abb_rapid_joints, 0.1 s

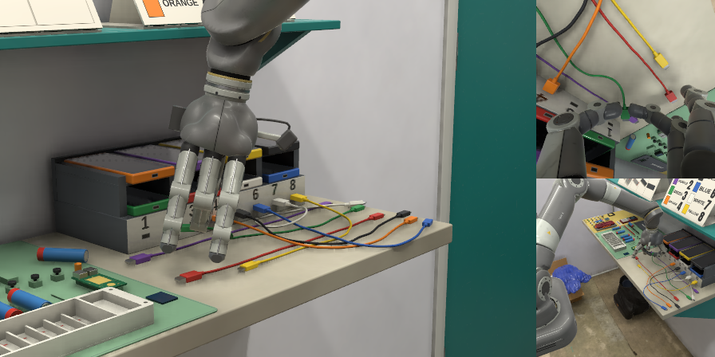R joints -55 58 -44 82 -106 -61 54, 656 356 42, 11 19 -98, -73 69 5, 8, tips 0 -17 159, 30 98 175, 0 14 160, -30 96 176. Torso joints 780. Camera -204 1061 352, 70 -68 -22, -70 -72 -1
MoveAbsJ [-55.3,58.0,-43.7,81.8,-106.1,-60.8,53.7], vmax, fine, tool0;
g_MoveTo 8.2;
Set_thumb [0.0,-17.5,158.8];
Set_index [30.3,97.7,174.7];
Set_middle [0.0,14.0,160.4];
Set_ring [-30.3,96.2,175.5];
Set_torso [780.3];

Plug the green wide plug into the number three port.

MoveAbsJ [-57.2,58.1,-46.8,84.9,-105.2,-57.8,67.2], vmax, fine, tool0;
g_MoveTo 0.0;
Set_thumb [0.0,-3.5,149.7];
Set_index [30.3,95.5,175.8];
Set_middle [0.0,-6.8,148.1];
Set_ring [-30.3,96.1,175.5];
